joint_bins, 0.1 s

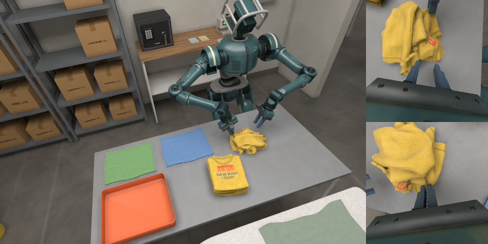R joints 59 61 -75 111 -100 68 -144, 423 -218 859, 8 30 -95, 19 -94 -28, 4. L joints 71 21 -86 96 -99 64 -28, 431 -50 882, -1 -43 -90, -98 16 -7, 35. Torso joints 401. Base. Camera 1239 -686 1818, -72 15 -68, 28 96 -9

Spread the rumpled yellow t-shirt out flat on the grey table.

127 129 128 128 129 127 127 14 126 126 128 125 129 127 130 81 128 128 128 128
